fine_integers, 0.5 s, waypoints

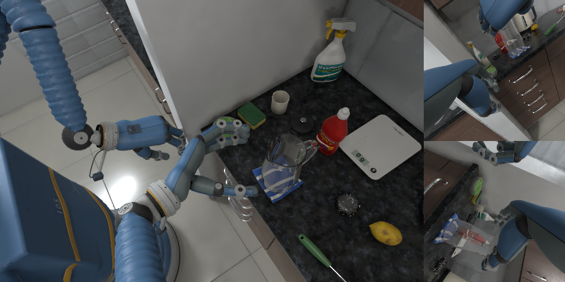R 658 -219 202, 88 -43 -21, 44 90 0, 133, tips 26 -4 198, 37 154 200, 7 154 200, -22 155 194. L 512 21 33, 27 -5 -96, -94 17 -28, 34, tips 26 -45 198, 42 -105 200, 11 -104 199, -19 -64 106. Camera 488 -458 865, 17 46 -87, 85 -52 -10
65801,-21902,20192,4076,17450,-3268,13262,2605,-436,19812,3661,15398,20004,680,15433,19982,-2170,15477,19397,51213,2132,3271,-18848,22602,-3196,3379,2639,-4486,19777,4190,-10460,19985,1115,-10449,19945,-1855,-6430,10609

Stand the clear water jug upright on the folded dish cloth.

65671,-21978,20326,4072,17413,-3372,13294,2611,-450,19807,3667,15445,20013,684,15471,19976,-2173,15455,19399,51262,2139,3249,-18924,22520,-3259,3374,2619,-4410,19789,4189,-10462,19987,1116,-10450,19950,-1851,-6481,10593
